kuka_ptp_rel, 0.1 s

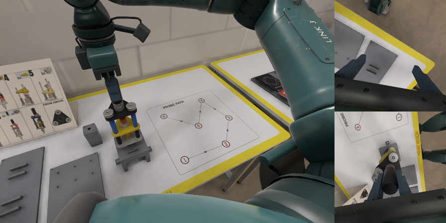R joints 110 23 -92 96 109 -93 -13, 428 -49 1118, 0 0 -100, -100 6 0, 28. L joints 93 96 -99 136 -94 86 -123, 278 360 967, 0 -1 -100, -29 96 0, 110. Torso joints 426. Base. Head -26 46. Camera 103 -35 1355, 63 -30 -72, -43 -90 0

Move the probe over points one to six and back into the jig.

R: PTP_REL {A1 -0.29, A2 -0.05, A3 -0.13, A4 0.10, A5 -0.28, A6 0.23, A7 0.08}
R: GRIP(0.1)
